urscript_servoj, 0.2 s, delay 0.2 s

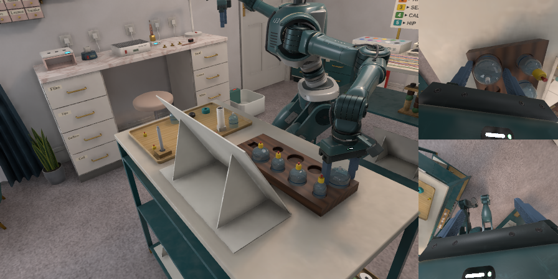R joints 113 51 -77 105 -66 115 -120, 389 -235 337, 0 0 -100, 0 -100 0, 110. L joints 99 135 -101 72 -95 84 -130, -28 736 50, -1 0 -100, 93 36 0, 67. Torso joints 330. Base. Camera 185 1397 558, 18 -85 -50, -98 -16 -9
servoj([1.9724, 0.8973, -1.3461, 1.8278, -1.1575, 2.0091, -2.0886]) # right
rq_move(0) # right
servoj([1.7217, 2.3492, -1.7546, 1.2603, -1.6550, 1.4655, -2.2770]) # left
rq_move(99) # left
set_torso([0.330])
set_base([0.000, 0.000, 0.0000])

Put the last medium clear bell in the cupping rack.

servoj([1.7114, 2.3504, -1.7406, 1.2649, -1.6499, 1.4740, -2.2752]) # left
rq_move(93) # left
set_base([0.000, 0.000, 0.0002])
